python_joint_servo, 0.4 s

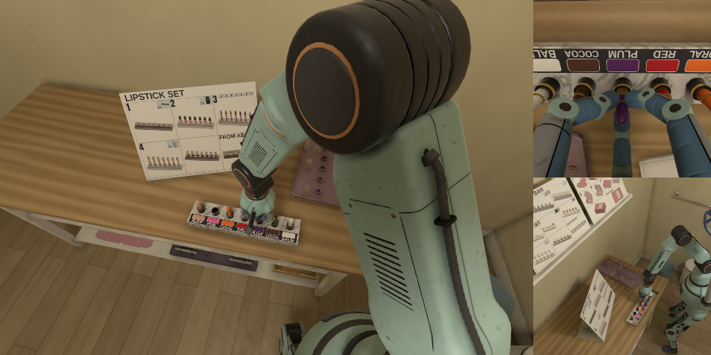R joints -31 32 120 -13 22 -3, 360 212 75, 4 -2 -100, 70 71 1, 9, tips 0 -12 146, 10 6 146, -12 7 146. Torso joints 305. Base. Head -3 56. Camera 41 207 746, 56 -3 -83, -5 -100 0
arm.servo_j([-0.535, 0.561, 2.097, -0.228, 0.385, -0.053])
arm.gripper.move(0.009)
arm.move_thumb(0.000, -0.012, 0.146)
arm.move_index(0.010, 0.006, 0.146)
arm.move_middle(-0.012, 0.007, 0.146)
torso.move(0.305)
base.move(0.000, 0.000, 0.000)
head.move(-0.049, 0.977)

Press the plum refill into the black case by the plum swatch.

arm.servo_j([-0.533, 0.579, 2.093, -0.237, 0.370, -0.046])
arm.gripper.move(0.000)
arm.move_thumb(0.000, 0.003, 0.137)
arm.move_index(-0.010, -0.006, 0.133)
arm.move_middle(0.008, -0.005, 0.133)
